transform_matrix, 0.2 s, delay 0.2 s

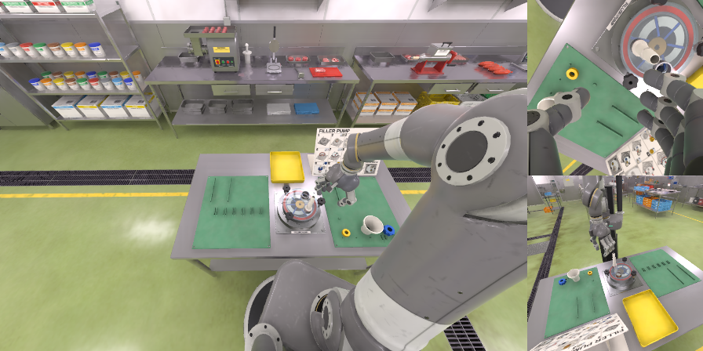R 479 80 265, 0 0 -100, 47 88 1, 65, tips 0 -45 175, 30 43 178, 0 43 178, -30 43 178. Base. Camera 8 188 910, 55 25 -80, 41 -91 0
matrix: -0.881 0.473 0.002 0.479 0.473 0.881 0.005 0.080 0.000 0.005 -1.000 0.265; gripper: 0.065; thumb: 0.000 -0.045 0.175; index: 0.030 0.043 0.178; middle: 0.000 0.043 0.178; ring: -0.030 0.043 0.178
base: 0.000 0.000 0.000

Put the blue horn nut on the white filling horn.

matrix: -0.839 0.544 -0.004 0.497 0.544 0.839 -0.001 0.003 0.003 -0.003 -1.000 0.245; gripper: 0.066; thumb: 0.000 -0.046 0.176; middle: 0.000 0.044 0.178; ring: -0.030 0.044 0.178
